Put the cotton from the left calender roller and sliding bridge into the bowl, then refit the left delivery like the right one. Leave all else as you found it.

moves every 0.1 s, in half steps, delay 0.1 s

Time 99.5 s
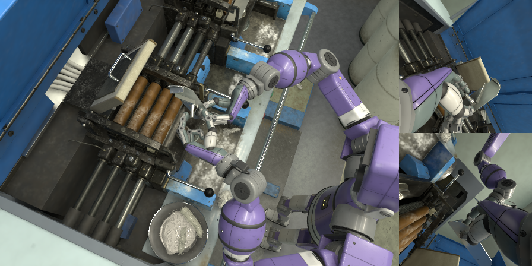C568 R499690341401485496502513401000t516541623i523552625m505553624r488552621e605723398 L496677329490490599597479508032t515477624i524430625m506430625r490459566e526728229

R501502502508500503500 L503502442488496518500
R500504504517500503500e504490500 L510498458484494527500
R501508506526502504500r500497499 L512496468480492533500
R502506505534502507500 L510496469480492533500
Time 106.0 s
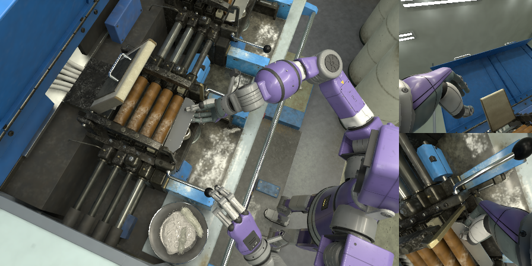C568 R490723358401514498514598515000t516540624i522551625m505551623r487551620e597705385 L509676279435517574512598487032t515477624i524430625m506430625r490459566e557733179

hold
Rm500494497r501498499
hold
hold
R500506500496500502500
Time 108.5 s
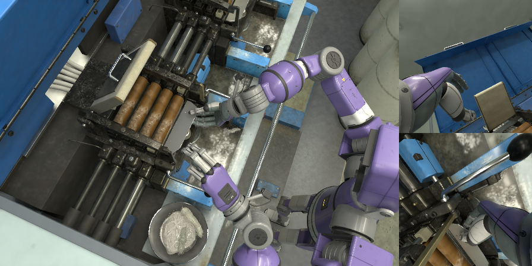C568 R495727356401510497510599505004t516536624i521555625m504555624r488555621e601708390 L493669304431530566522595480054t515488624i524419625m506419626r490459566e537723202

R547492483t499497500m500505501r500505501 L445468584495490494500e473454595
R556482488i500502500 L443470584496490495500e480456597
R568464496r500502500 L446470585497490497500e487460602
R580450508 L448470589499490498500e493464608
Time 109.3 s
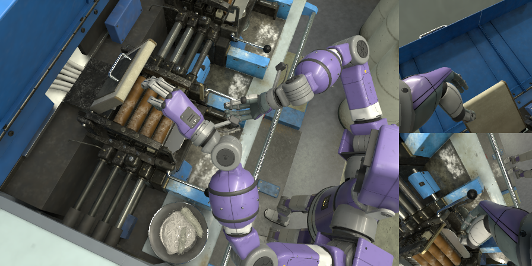C568 R524714358401511499511599504014t515532624i521561625m504561625r488562621e621704397 L472657339426538555530593477054t515488624i524419625m506419626r490459566e531706245

R582460547496506495500e571506517 L484490523
R581460545495508494500e565506513
R579462546497508493500e557508510 L497502499501498502500
R573462546498506495500e551508506
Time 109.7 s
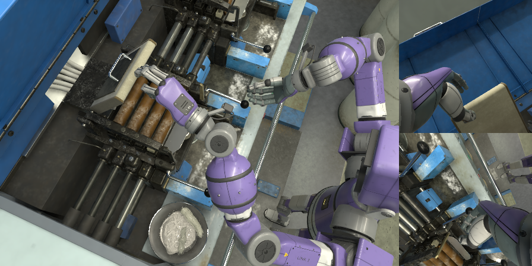C568 R542706368401515503515599501014t515532624i521561625m504561625r488562621e636705401 L469656344425538554531593478054t515488624i524419625m506419626r490459566e533704254

R559464539498504496500
R541474528498504496500 L502496499
R520490515
hold
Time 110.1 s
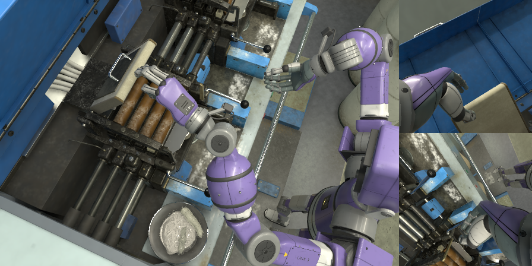C568 R554700375402517506517598499014t515532624i521561625m504561625r488562621e645707402 L469656344424537554530593478054t515488624i524419625m506419626r490459566e533704254

hold
hold
hold
hold
L483510510
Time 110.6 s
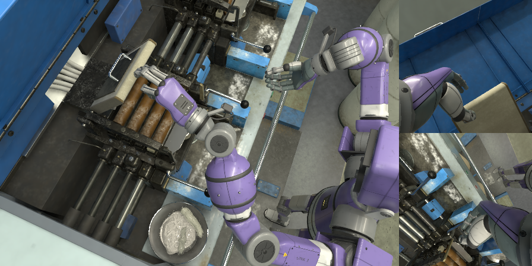C568 R554700375402518506518598499014t515532624i521561625m504561625r488562621e645707402 L469656344424537554530593478054t515488624i524419625m506419626r490459566e533704254

L464522523
L451532533
L451532533
L463536525499500498500
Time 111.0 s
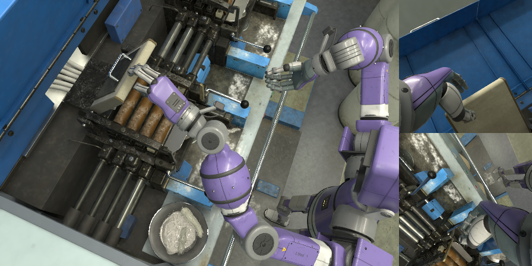C568 R554700375402518507518598499014t515532624i521561625m504561625r488562621e645707402 L463660348425538554530593478054t515488624i524419625m506419626r490459566e533706260

L482538514498500495500
L514540496496500491500e488512473
L540542482492500488500e482510445
L549552478489500485500i500503500
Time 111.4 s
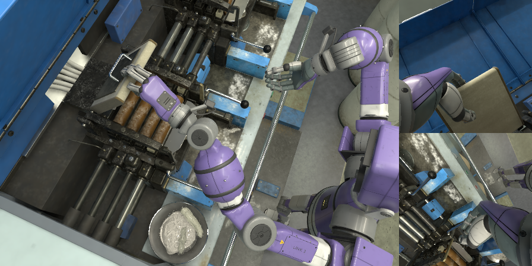C568 R554699375402518506517598499014t515532624i521561625m504561625r488562621e645707402 L460667351426541553533591476056t515488624i524416625m506418626r490459566e533708262

L550554480488500483500i500504500
L545554482488500483500
L539558485488500483500i500504500
L536560486488500483500i500504500
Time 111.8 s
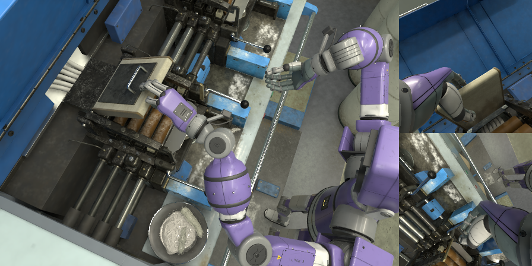C568 R554700375402518506518598499014t515532624i521561625m504561625r488562621e645707402 L470678346431552550543585470055t515488624i524417625m506418626r490459566e529711251

L531562486487500482500m501501499e496506471
L524560489488502483500i500503500e498506475
L517558490489502485500
L514552492491500489500m500502500
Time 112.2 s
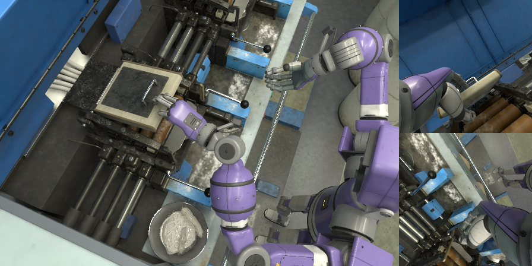C568 R554700375402518506518598499014t515532624i521561625m504561625r488562621e645707402 L477692343437564545552577463054t515488624i524419625m507418625r490459566e528714245

L509546496493500490500
L505540498494500492500
L502532499495500494500m499500500
L502518499i500501500
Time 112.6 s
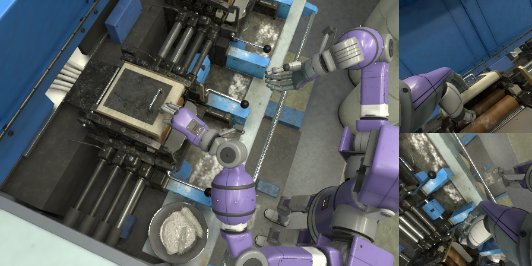C568 R554700375402518506518598499014t515532624i521561625m504561625r488562621e645707402 L479702342442570541557571459054t515488624i524420626m507419625r490459566e527717243

hold
hold
hold
L515492489i499501500
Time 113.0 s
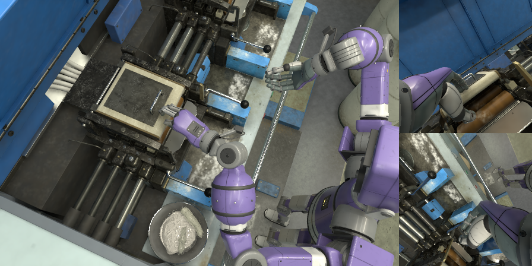C568 R554700375402518506518598499014t515532624i521561625m504561625r488562621e645707402 L479704342443571541558570458055t515488624i524419626m506417625r490459566e527718242

L533480476
L543466463e509478465
L546464455503502503500i500499500e509480457
L546470440505504506500
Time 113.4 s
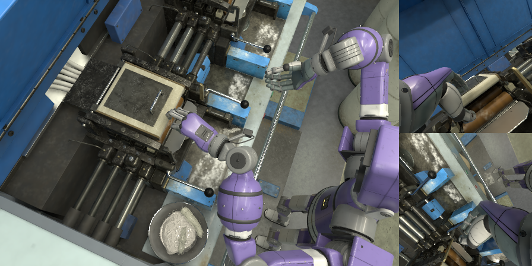C568 R554699375402518506518598499014t515532624i521561625m504561625r488562621e645707402 L486699336443571541558570459054t515488624i523420626m506419625r490459566e528715238

L544476426506504508500
L538478413509504509500
L537480402510506513500
L536482399511508515500
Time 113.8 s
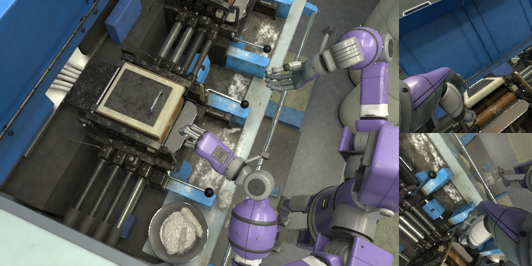C568 R554699375402518506518598499014t515532624i521561625m504561625r488562621e645707402 L495694320439564547551577461054t515488624i523419626m506419625r490459566e530716223

L536484399513508514500e544528393
L536484399513508514500e556528394
L536484399511508515500e565532396
L536482403510508513500
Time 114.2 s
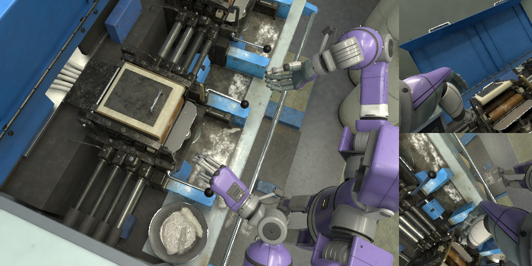C568 R554699375402518506518598499014t515532624i521561625m504561625r488562621e645707402 L502690298436553556540585466054t515488624i523419626m506419625r490459566e538723201

L530484410510508513500
L525486428509506509500
L517492449505504506500
L509496476503502503500
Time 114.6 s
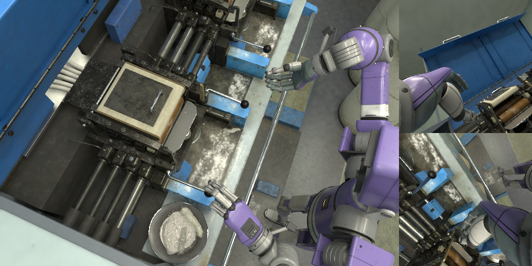C568 R554700375402518506518598499014t515532624i521561625m504561625r488562621e645707402 L508687281434543562532590470054t515488624i523419626m506419625r490459566e553729183

L501498493
L498500501500500500500
hold
L500500500
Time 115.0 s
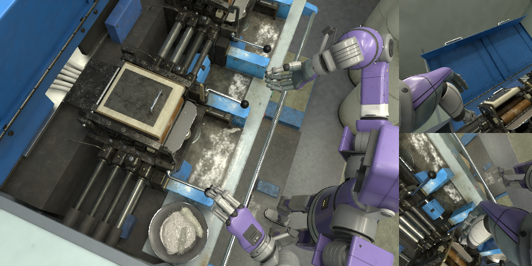C568 R554700375402518506518598499014t515532624i521561625m504561625r488562621e645707402 L509686280434542562531591471054t515488624i523419626m506419625r490459566e556730180

hold
hold
hold
hold
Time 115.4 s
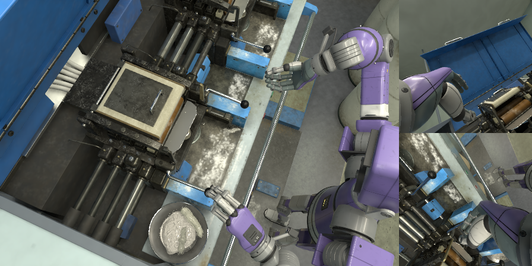C568 R554700375402518506518598499014t515532624i521561625m504561625r488562621e646707402 L509686279434542562531591471054t515488624i523419626m506419625r490459566e556730180

hold
hold
hold
hold
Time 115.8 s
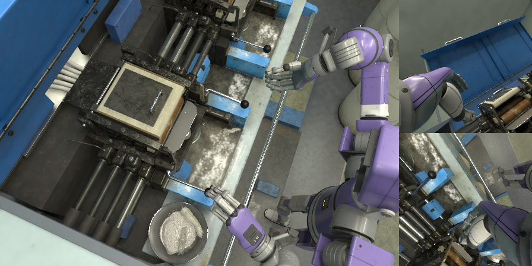C568 R554700375402518506518598499014t515532624i521561625m504561625r488562621e645707402 L509686279434542562531591471054t515488624i523419626m506419625r490459566e556730180

done
